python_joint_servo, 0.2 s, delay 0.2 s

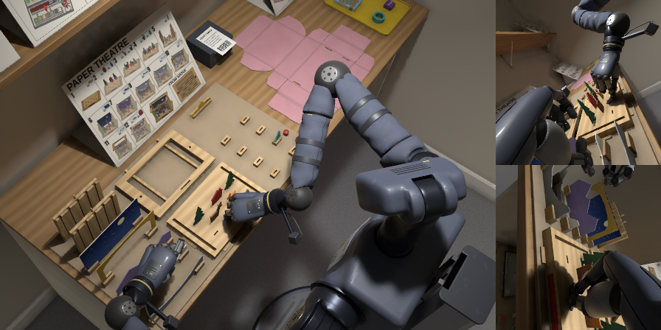R joints 96 21 -125 132 12 -68 80, 422 2 868, 42 -8 -90, 57 80 19, 0, tips 14 41 125, 17 51 125, 7 44 70, -10 41 62, -21 40 57. L joints 14 58 -11 107 121 -67 -63, 445 217 948, 10 -52 -85, -17 83 -53, 18, tips 17 -24 106, 17 -70 108, 6 -43 74, -10 -40 66, -22 -39 60. Torso joints 661. Base. Camera 83 539 2194, 27 -45 -85, -80 -60 7
right.servo_j([1.670, 0.371, -2.189, 2.301, 0.211, -1.184, 1.401])
right.gripper.move(0.000)
right.move_thumb(0.014, 0.041, 0.125)
right.move_index(0.017, 0.051, 0.125)
right.move_middle(0.007, 0.044, 0.070)
right.move_ring(-0.010, 0.041, 0.062)
right.move_little(-0.021, 0.040, 0.057)
left.servo_j([0.252, 1.006, -0.194, 1.874, 2.110, -1.161, -1.106])
left.gripper.move(0.018)
left.move_thumb(0.017, -0.024, 0.106)
left.move_index(0.017, -0.070, 0.108)
left.move_middle(0.006, -0.043, 0.074)
left.move_ring(-0.010, -0.040, 0.066)
left.move_little(-0.022, -0.039, 0.060)
torso.move(0.661)
base.move(0.000, 0.000, 0.000)

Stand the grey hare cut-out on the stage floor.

right.servo_j([1.686, 0.443, -2.246, 2.293, 0.063, -0.953, 1.239])
right.move_thumb(0.015, 0.050, 0.122)
right.move_index(0.018, 0.044, 0.123)
right.move_middle(0.007, 0.044, 0.068)
right.move_ring(-0.010, 0.042, 0.060)
right.move_little(-0.021, 0.041, 0.055)
left.servo_j([0.251, 1.003, -0.196, 1.871, 2.107, -1.161, -1.110])
left.move_ring(-0.010, -0.041, 0.066)
left.move_little(-0.021, -0.039, 0.059)
torso.move(0.663)
